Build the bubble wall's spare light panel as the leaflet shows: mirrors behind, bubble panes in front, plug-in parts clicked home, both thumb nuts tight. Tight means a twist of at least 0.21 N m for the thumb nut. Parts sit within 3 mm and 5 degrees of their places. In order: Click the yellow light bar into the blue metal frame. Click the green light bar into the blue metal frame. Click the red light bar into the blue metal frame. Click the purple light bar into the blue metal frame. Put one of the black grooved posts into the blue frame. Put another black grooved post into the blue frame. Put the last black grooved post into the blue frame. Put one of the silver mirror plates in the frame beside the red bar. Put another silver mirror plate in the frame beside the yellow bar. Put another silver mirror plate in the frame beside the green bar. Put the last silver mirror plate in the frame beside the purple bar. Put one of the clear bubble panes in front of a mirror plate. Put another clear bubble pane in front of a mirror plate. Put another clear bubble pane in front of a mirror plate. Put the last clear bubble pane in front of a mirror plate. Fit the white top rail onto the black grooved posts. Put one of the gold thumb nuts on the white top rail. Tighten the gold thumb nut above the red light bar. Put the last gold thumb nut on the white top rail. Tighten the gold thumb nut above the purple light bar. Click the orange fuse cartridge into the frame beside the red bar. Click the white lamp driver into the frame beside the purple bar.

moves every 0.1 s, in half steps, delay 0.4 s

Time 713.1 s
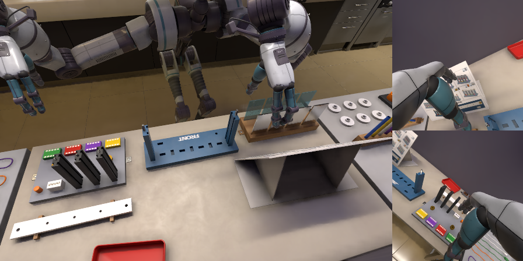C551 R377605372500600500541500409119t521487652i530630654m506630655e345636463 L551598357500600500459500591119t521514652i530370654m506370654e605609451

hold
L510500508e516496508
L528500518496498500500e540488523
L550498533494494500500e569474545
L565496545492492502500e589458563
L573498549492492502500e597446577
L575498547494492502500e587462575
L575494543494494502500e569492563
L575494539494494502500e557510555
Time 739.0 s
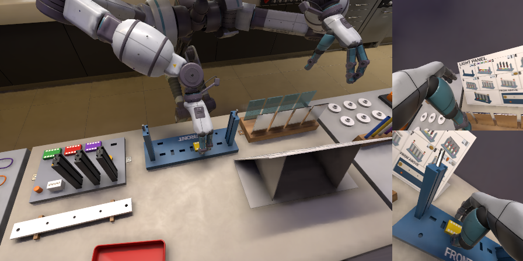C551 R509655365501600497523497403047t521524653i530591655m506592654e400553421 L615596397501597476439520577119t521514652i530370654m506370654e658608510

R498510498
R498520496
R500522496
R500516498t500501500
R500510500i500499500m500499500
R500506502
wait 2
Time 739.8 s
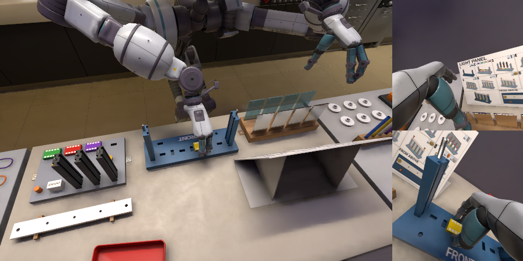C551 R509659364501600498523497403047t521524653i530591655m506592654e401555420 L615596397501597476439520577119t521514652i530370654m506370654e658608510

Rt500503500i500497500m500497500
Rt500504500i500495500m500495500
Rm500495500
Rt500504500i500495500m500495500
Rt500504500i500495500m500495500
Rt500500501i499500500m500501500
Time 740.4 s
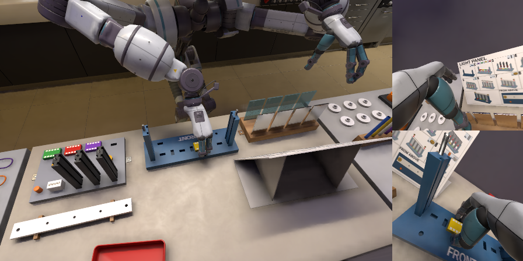C551 R509659364501600498523497403042t521526653i530589654m506589654e401555419 L615596397501597476439520577119t521514652i530370654m506370654e658608510

R500500500t500503499i500499499m500499499
R500498500t500504499i500498499
R500496498t500505499i500496499m500497499
R500494498
R500492500i500497500
Rm500498500
R500494502
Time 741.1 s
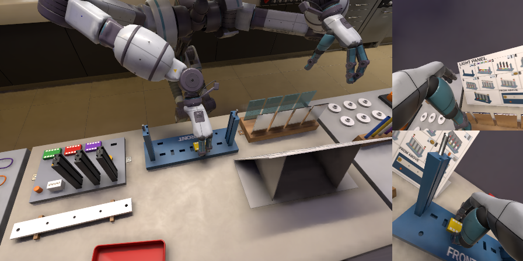C551 R509659364501600498523498403035t521529653i530584654m506585654e401555420 L615596397501597476439520577119t521514652i530370654m506370654e658608510

hold
hold
Rt500505499i500497499m500497499
hold
hold
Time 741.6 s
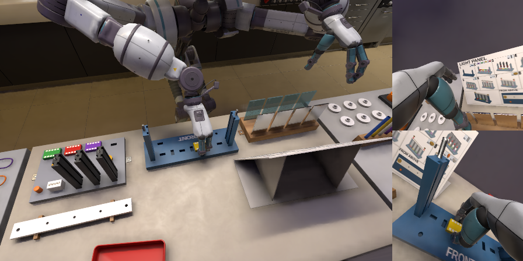C551 R509658364501600497523497403034t521530653i530583655m506584655e401555420 L615596397501597476439520577119t521514652i530370654m506370654e658608510

Rt500502500i500499500m500499500
Rt500499500i500500501m500501500
Ri500501500
Rt500499500i500501500m500501500
Rt500499500i500502500m500501500
Rt500498500i500502500m500502500
Rt500495500i500505500m500505500
Ri500506500m500505500
Rt500498500m500504500
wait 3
R498494500
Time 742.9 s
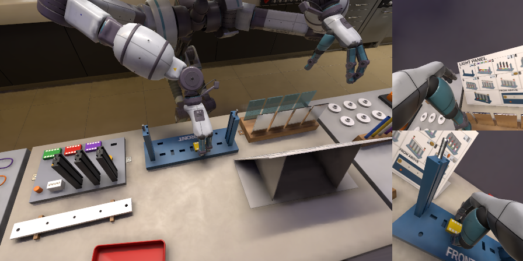C551 R509658364501600497523497403044t521525653i530589655m506590655e401554420 L615596397501597476439520577119t521514652i530370654m506370654e658608510

R498482500e492500506
R488474508
R470470524
R447470537
R429474547
R423480553
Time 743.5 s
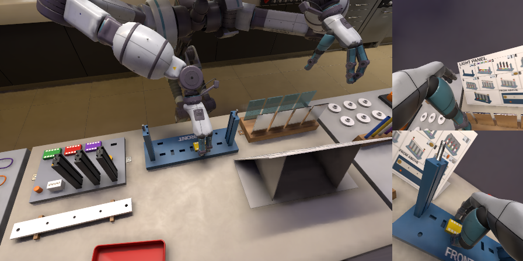C551 R508655364501600497523497403046t521525653i530591655m506591655e399554422 L615596397501597476439520577119t521514652i530370654m506370654e658608510

R423482557
R419484555
R411486545
R408490529
R410496511
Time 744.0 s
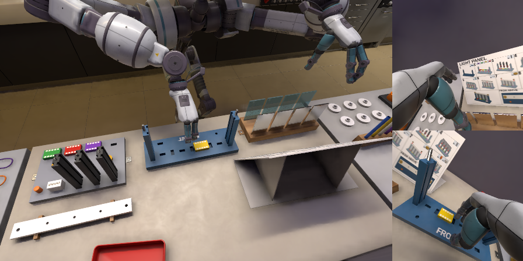C551 R494649374501600497523496403046t521525653i530591655m506591655e381557432 L615596397501597476439520577119t521514652i530370654m506370654e658608510

R412500495
R418500485
R422498479
R418496477e480660530
R410498479e487646538
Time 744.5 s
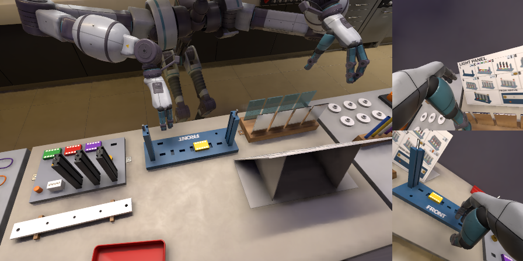C551 R468645384502600497523496403046t521525653i530591655m506591655e350589452 L615596397501597476439520577119t521514652i530370654m506370654e658608510

R400502477e495624544
R400502475e501604540
R398502471e504584536
R398506469e506568532
R398502465e504550528
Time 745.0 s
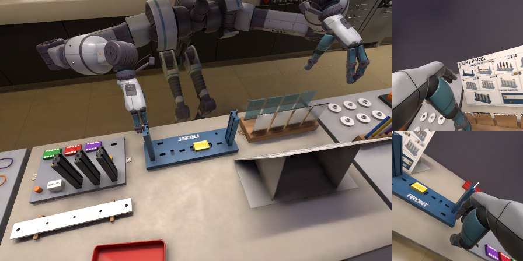C551 R446644379502600497523497403046t521525653i530591655m506591655e344632463 L615596397501597476439520577119t521514652i530370654m506370654e658608510

R396500465e504536524
R396500463e502526518
R399502461
R400504463
R400502467
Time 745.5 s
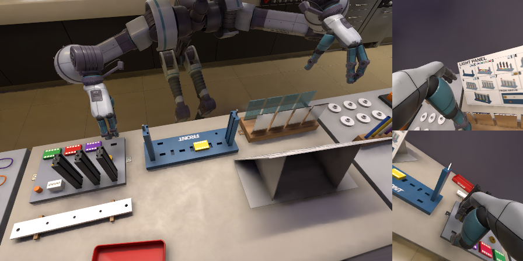C551 R421645372502600497523497403046t521525653i530591655m506591655e345649470 L615596397501597476439520577119t521514652i530370654m506370654e658608510

R400502469
R400502471
R404508473
R410516475
R424528477
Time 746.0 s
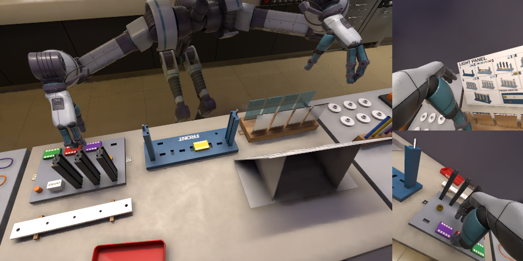C551 R394645362502600498523497403046t521525653i530591655m506591655e346654474 L615596397501597476439520577119t521514652i530370654m506370654e658608510

R444536481
R466540488
R484540494
R494534498
R500526500
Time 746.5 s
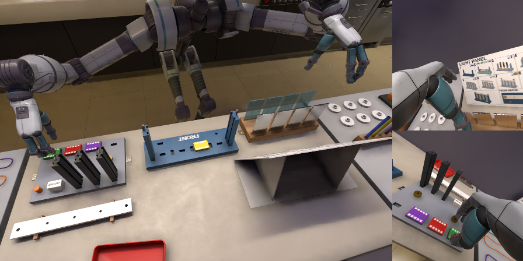C551 R369649355502600498523497403046t521525653i530591655m506591655e346656474 L615596397501597476439520577119t521514652i530370654m506370654e658608510

R500518502
R500510502
R500504502
hold
hold
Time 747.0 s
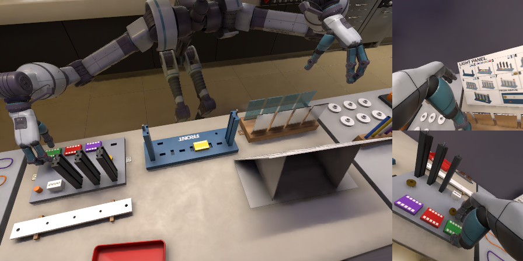C551 R364658353501600497523497403046t521525653i530591655m506591655e347660477 L615596397501597476439520577119t521514652i530370654m506370654e658608510

Rt501503500i500498500m500498500
Rt501506500i500494500m500495500
Rm500495500
Rt500500501i500494500m500495500
Rt500499500i500494500m500495500
Ri500494500m500495500
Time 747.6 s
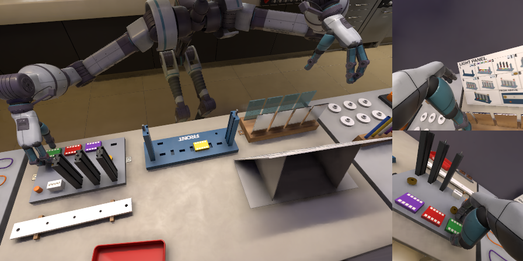C551 R364660353501600497523497403045t521526653i530591655m506591655e347661477 L615596397501597476439520577119t521514652i530370654m506370654e658608510

Ri500500499m500494500
Rt500507499i500496499m500499499
Rt501518496i500489497m500496498
R500500500t502528493i500483495m500493497
Rt503530492i499481494m501491497
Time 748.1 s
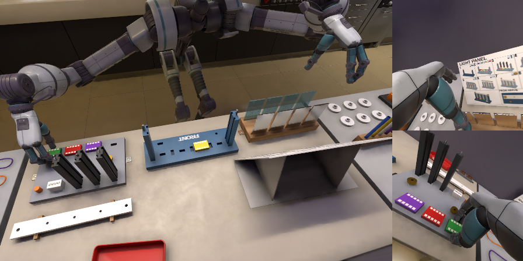C551 R364660353501600497523497403035t521527654i530582655m506583655e347661477 L615596397501597476439520577119t521514652i530370654m506370654e658608510

Ri499481494m501490496
R500498500
R500494500
R500490502
R500488504
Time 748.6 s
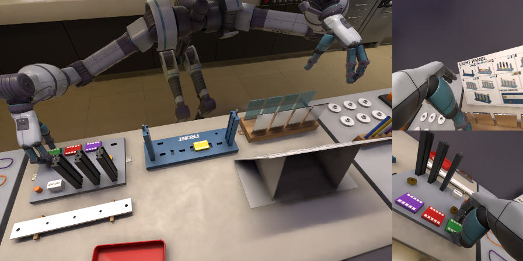C551 R364660353501600497523497403031t521530653i530581654m506582655e347661477 L615596397501597476439520577119t521514652i530370654m506370654e658608510

R500486502
R500484500
R500482500
R500484500
hold
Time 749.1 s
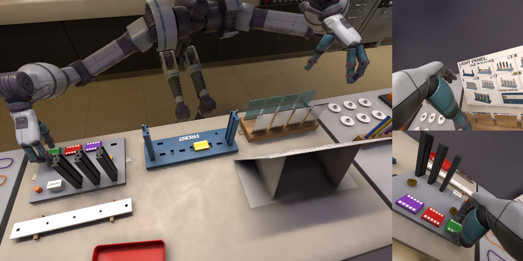C551 R364658353501600497523497403031t521530653i530581654m506582654e347660477 L615596397501597476439520577119t521514652i530370654m506370654e658608510

hold
hold
R500492500
R500484500
R502478500
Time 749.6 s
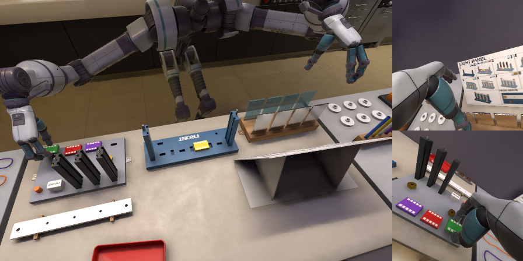C551 R364654353501600497523497403031t521530653i530581654m506582654e347658476 L615596397501597476439520577119t521514652i530370654m506370654e658608510

R502478500
R500480500
R500484500
hold
R500498500
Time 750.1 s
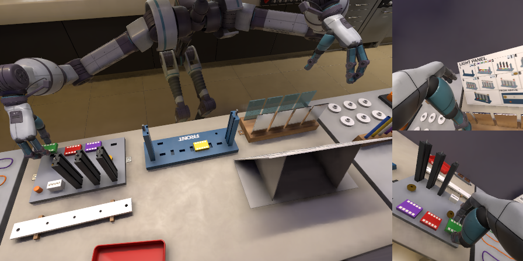C551 R365651353501600497523497403031t521530653i530581654m506582654e346657475 L615596397501597476439520577119t521514652i530370654m506370654e658608510

hold
hold
R516496506
R536494514e498502508
R560490525e498504510
R576488531500498500500
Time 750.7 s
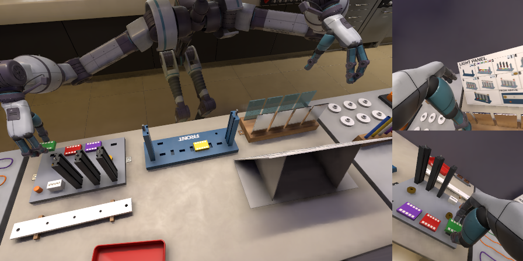C551 R365648353501600497523497403031t521530653i530581654m506582654e346655474 L615596397501597476439520577119t521514652i530370654m506370654e658608510

R584488533
R586490531
R582490529
R578492527
R582498525
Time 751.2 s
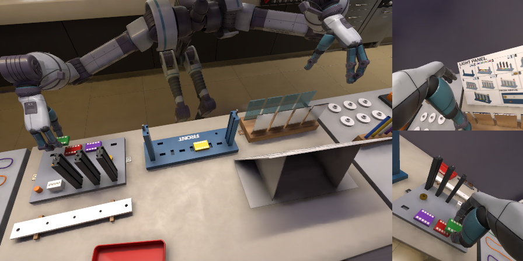C551 R379646359500600497524497403031t521530653i530581654m506582654e346656475 L615596397501597476439520577119t521514652i530370654m506370654e658608510

R584502523
R582502523
R580500525
R580500525
R580498521
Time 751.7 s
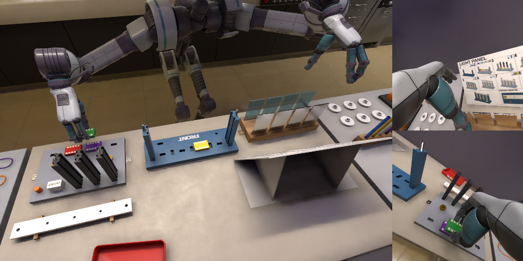C551 R401644367500600497524497403031t521530653i530581654m506582654e346655474 L615596397501597476439520577119t521514652i530370654m506370654e658608510

R580498521
R580500523
R580500523e492442476
R582500521
R582502523
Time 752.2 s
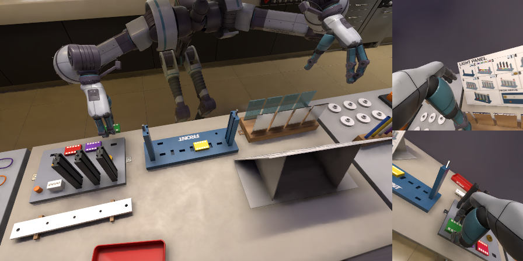C551 R426644374500600497523497403031t521530653i530581654m506582654e345646469 L615596397501597476439520577119t521514652i530370654m506370654e658608510

R582502521
R582500519
R580500517
R580500511
R578502503
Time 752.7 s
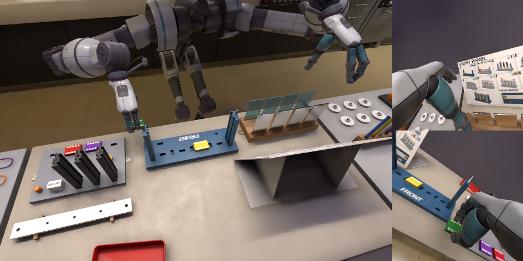C551 R446645380500600497524497403031t521530653i530581654m506582654e344631462 L615596397501597476439520577119t521514652i530370654m506370654e658608510

R576504485
R574506465
R567508453
R559510449
R551510447
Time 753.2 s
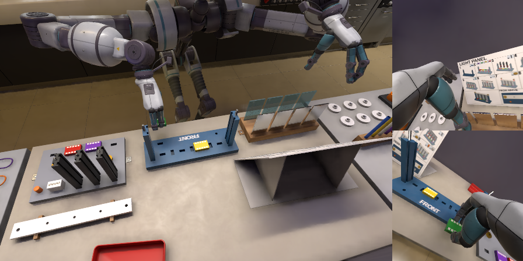C551 R469646382500600497523498403031t521530653i530581654m506582654e354583449 L615596397501597476439520577119t521514652i530370654m506370654e658608510

R545510445
R535514444e545486461
R525518448
R515518458
R510514470
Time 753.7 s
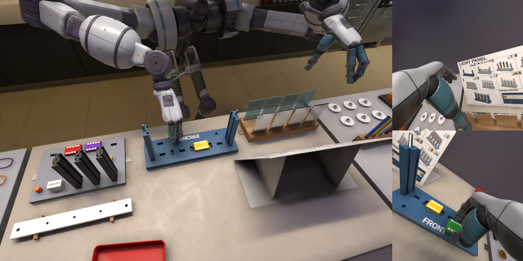C551 R483648370500600498524498403031t521530653i530581654m506582654e370565438 L615596397501597476439520577119t521514652i530370654m506370654e658608510

R506510484
R502506494
R500504498
R500502500
R500502500
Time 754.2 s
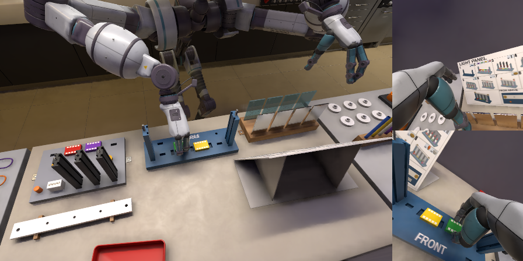C551 R489653360500600498524498403031t521530653i530581654m506582654e380562430 L615596397501597476439520577119t521514652i530370654m506370654e658608510

hold
hold
hold
R500500500500500498500
R500504502
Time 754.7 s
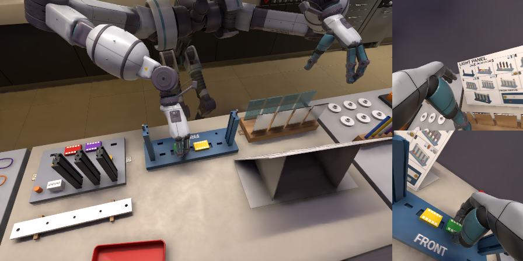C551 R489654359501600497524497403031t521530653i530581654m506582654e381563429 L615596397501597476439520577119t521514652i530370654m506370654e658608510

R500506502
R500508500
R500508498
R500508498
R500506500
R500504500
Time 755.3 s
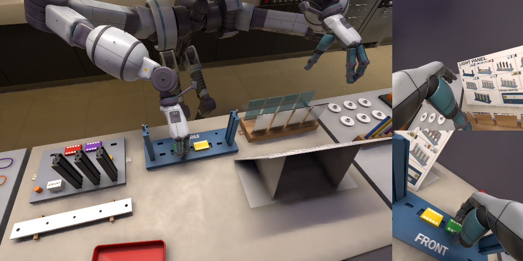C551 R489655359502600497524497403031t521530653i530581654m506582654e380564429 L615596397501597476439520577119t521514652i530370654m506370654e658608510

R500504500
R500504500
hold
hold
R500500500
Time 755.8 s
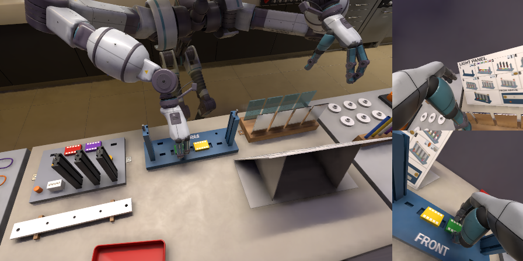C551 R489657359502600497524497403031t521530653i530581654m506582654e381564428 L615596397501597476439520577119t521514652i530370654m506370654e658608510

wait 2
R500504500
R500508500
R500510500
R502510500
R502514500
R502518500
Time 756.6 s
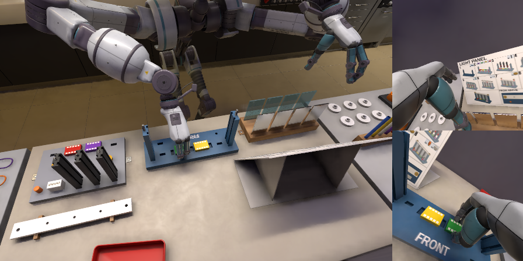C551 R489658359502600497524497403031t521530653i530581654m506582654e381564428 L615596397501597476439520577119t521514652i530370654m506370654e658608510

R500522500t504529491m500491497
R500526502
hold
R500526500t503528492
hold
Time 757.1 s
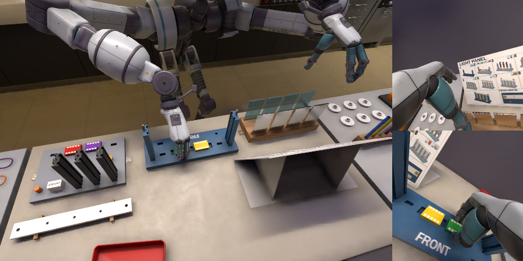C551 R489658359502600497524496403031t521530653i529581654m506582654e381565427 L615595398501597476439520577119t521514652i530370654m506370654e658608510

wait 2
R500516500t503523495i500485496m500493498
R500508500t502518496i500488497m500494499
R500504500t502515497i500490498m500495499
R498500502t502513498i500491498m500496499
R498496502t502512498i500492498m500497499
R500496500t501511498i500493498
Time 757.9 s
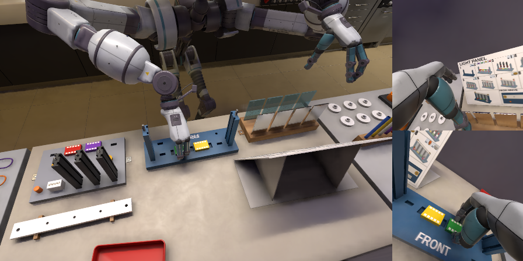C551 R489658359502600497524496403031t521530653i529581654m506582654e381565427 L615596398501597476439520577119t521514652i530370654m506370654e658608510

R500494500t501510498
R502494500t500506499i500495499m501498499
hold
Rt501503500i500498500m500499500
Rt501504500i500498500m500498500
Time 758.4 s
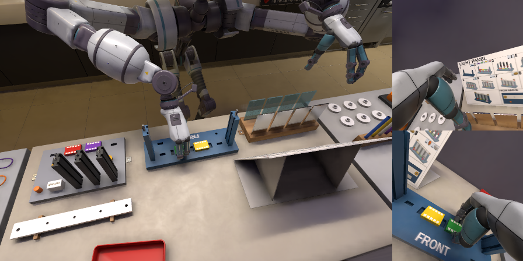C551 R489658359502600497524497403032t521530653i529581655m505582655e381564428 L615596397501597476439520577119t521514652i530370654m506370654e658608510

Rt501505499i500498500
Rt501505499i500497500m500497500
hold
hold
Rm500498499
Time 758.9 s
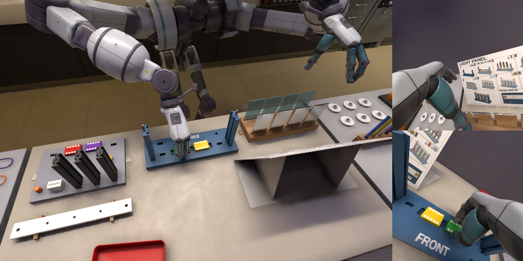C551 R489657359502600497524497403021t521536653i529575654m506579654e381564428 L615596397501597476439520577119t521514652i530370654m506370654e658608510

R500502502
R500492502t500498500i500503500m500502500
R498478506t500491501i500511500m500508500
R488464530t500487501i500516500m500512500
R473460556t500489501i500514500m500510500
R461464571500500502500
R449470575m500502500
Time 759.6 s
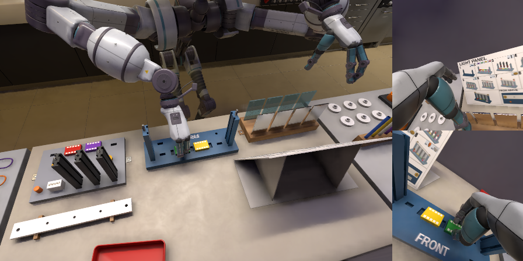C551 R489656359502600497524497403018t522538652i529575654m506579654e381564428 L615596397501597476439520577119t521514652i530370654m506370654e658608510

R437478571
R429486563e411594563
R427494541
R428500521
R428502507502500500500
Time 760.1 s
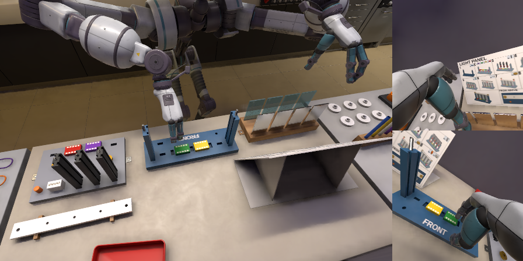C551 R481647374501600496524496403046t522525653i529592654m506591654e367567439 L615596397501597476439520577119t521514652i530370654m506370654e658608510

R428504495
R424502487502500500500e480646536
R416502479e487632540
R406502473502500500500e499630540
R400502469e508618536
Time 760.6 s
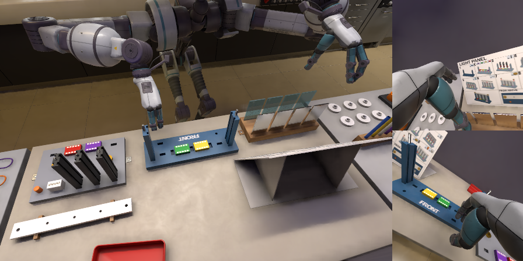C551 R460645383503600497524496403047t522524653i529592654m506592654e345610456 L615596397501597476439520577119t521514652i530370654m506370654e658608510

R398504467
R398508465
R400506463
R400506463
R398504463
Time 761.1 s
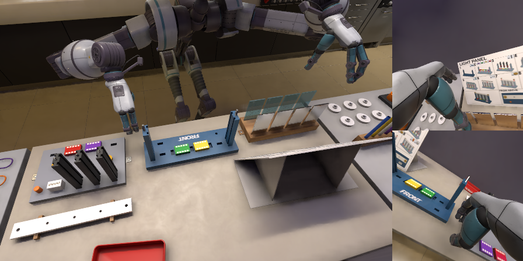C551 R439644378504600497524497403047t522524653i529592654m506592654e345639465 L615596397501597476439520577119t521514652i530370654m506370654e658608510

R398504463
R400504465
R404510467
R408520469
R422532475
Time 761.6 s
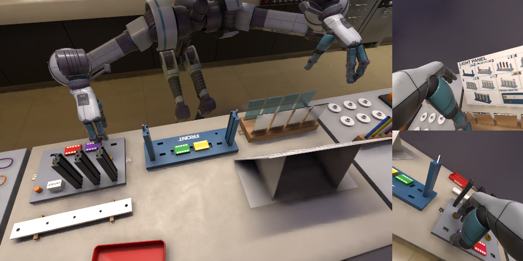C551 R412646368504600498524497403047t522524653i529592654m506592654e346654472 L615596397501597476439520577119t521514652i530370654m506370654e658608510

R442538481
R462540489
R482540496
R494534498
R500522498
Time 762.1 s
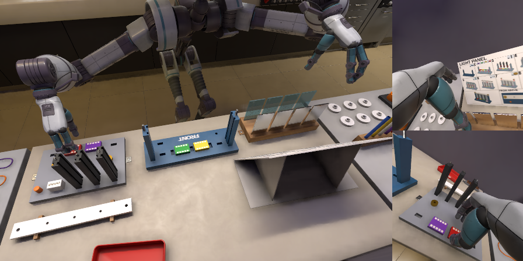C551 R386651359504600498524497403047t522524653i529592654m506592654e348659476 L615596397501597476439520577119t521514652i530370654m506370654e658608510

R502514500
R500510502
hold
hold
Rt500503500m500499500
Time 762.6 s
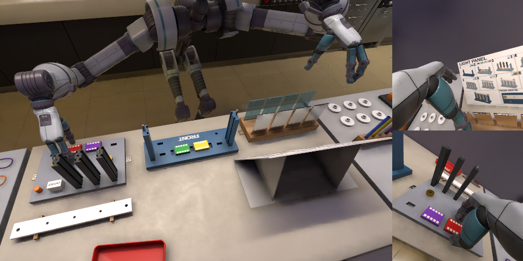C551 R382660358503600498524497403047t522524653i529592654m506592654e348663478 L615596397501597476439520577119t521514652i530370654m506370654e658608510

Rt500506500i500496500m500495500
hold
Rt500505500i500496500m500495500
Rt500504500i500496500m500495500
Rt500499500m500499500
Ri500496501m500501500
